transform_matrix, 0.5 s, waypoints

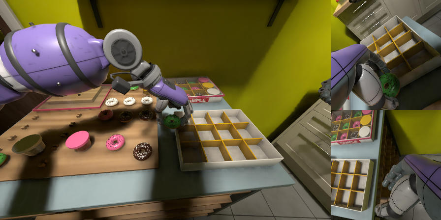R 411 -440 181, -41 68 -61, 81 -4 -59, 39, tips 15 20 124, 21 74 125, 4 74 125, -12 75 122. L 458 -44 73, -1 0 -100, 0 100 0, 50, tips 15 -14 125, 23 -79 125, 6 -79 125, -10 -42 60. Base. Camera 221 -6 322, 76 -5 -65, -7 -100 0
right matrix: 0.418 0.810 -0.411 0.411 0.735 -0.035 0.678 -0.440 0.534 -0.586 -0.610 0.181; gripper: 0.039; thumb: 0.015 0.020 0.124; index: 0.021 0.074 0.125; middle: 0.004 0.074 0.125; ring: -0.012 0.075 0.122
left matrix: -1.000 -0.005 -0.006 0.458 -0.005 1.000 0.003 -0.044 0.006 0.003 -1.000 0.073; gripper: 0.050; thumb: 0.015 -0.014 0.125; index: 0.023 -0.079 0.125; middle: 0.006 -0.079 0.125; ring: -0.010 -0.042 0.060
base: 0.000 0.000 0.000

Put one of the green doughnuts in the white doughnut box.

right matrix: 0.418 0.810 -0.412 0.411 0.734 -0.035 0.678 -0.440 0.535 -0.586 -0.609 0.181; thumb: 0.015 0.020 0.125
left matrix: -1.000 0.004 0.003 0.444 0.004 1.000 0.003 -0.115 -0.003 0.003 -1.000 0.076; gripper: 0.035; thumb: 0.015 -0.019 0.125; middle: 0.006 -0.075 0.125; ring: -0.010 -0.041 0.059
